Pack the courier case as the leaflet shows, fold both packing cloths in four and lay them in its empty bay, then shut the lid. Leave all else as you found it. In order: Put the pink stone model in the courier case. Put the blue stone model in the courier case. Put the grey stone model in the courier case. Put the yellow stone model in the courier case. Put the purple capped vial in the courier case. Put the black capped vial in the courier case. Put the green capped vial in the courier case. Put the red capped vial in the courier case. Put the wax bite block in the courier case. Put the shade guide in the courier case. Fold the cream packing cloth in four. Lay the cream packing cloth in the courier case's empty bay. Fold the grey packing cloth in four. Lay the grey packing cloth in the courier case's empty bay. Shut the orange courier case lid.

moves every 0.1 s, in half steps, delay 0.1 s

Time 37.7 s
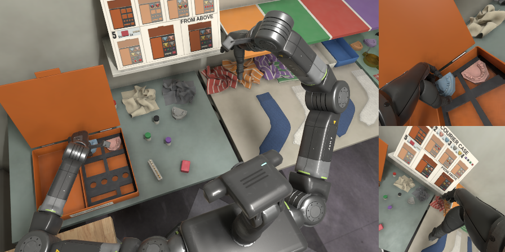C559 R543648397501600499466501594096t515488623i521606624m504606625r487607622l472604602e612650369 L412759375497600508535508407036t517488625i516418626m506455563r490457556l478458551e412708269

L504496498
hold
hold
L500506502498498500500
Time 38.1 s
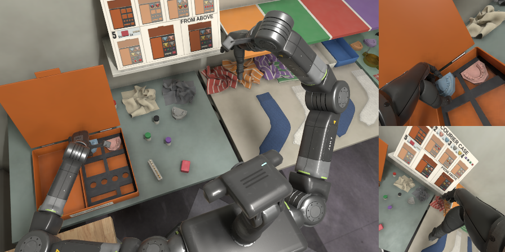C559 R543649397501600499466501594096t515488623i521606624m504606625r487607622l472604602e612650369 L412759375497600508535508407036t517488625i516418626m506455563r490457556l478458551e412708270

L500514504e501502512
L502518504e500498506
L504512502e500500502
L504510500
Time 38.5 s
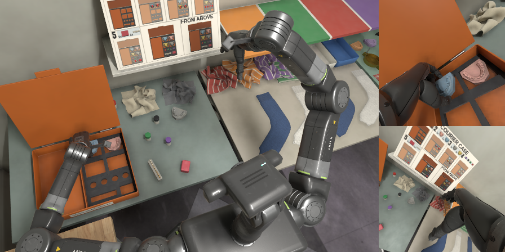C559 R543649397501600499466501594096t515488623i521606624m504606625r487607622l472604602e611650369 L412763376497600507536507407036t517488625i516418626m506455563r490457556l478458551e412708271

L504510500
L502512500
L502510500
L502504498
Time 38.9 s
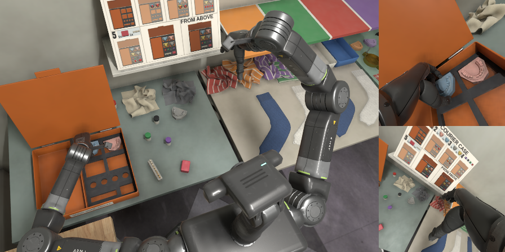C559 R543648397501600499466501594096t515488623i521606624m504606625r487607622l472604602e611650369 L412766376497600507536507407036t517488625i516418626m506455563r490457556l478458551e412710271

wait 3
L502500498
L502502498
L502502498t500474495
hold
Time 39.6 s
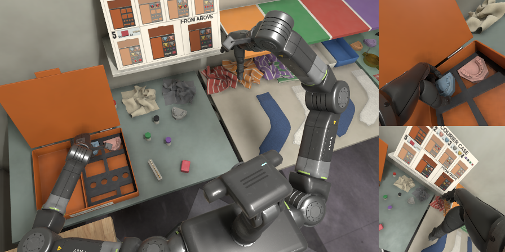C559 R543648397500600499466501594096t515488623i521606624m504606625r487607622l472604602e611650369 L412766376497600507536507407036t517487625i516418626m506455563r490457556l478458551e412710271

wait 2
Lt501480497i501521497
Lt500493500i500507500
Lt500501500i500499500
Lt500501500
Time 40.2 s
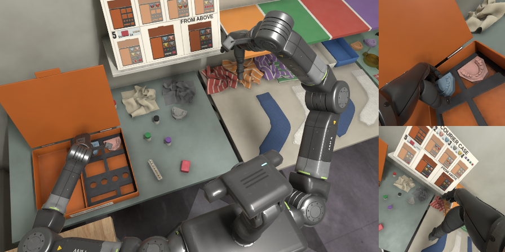C559 R543649397500600499466501594096t515488623i521606624m504606625r487607622l472604602e611650369 L412766376497600507536507407036t516488624i516418626m506455563r490457556l478458551e412710272

Lt500502500i501499500
Lt500503500i501499500
Lt500504500i500498500
Lt500505500i500499500
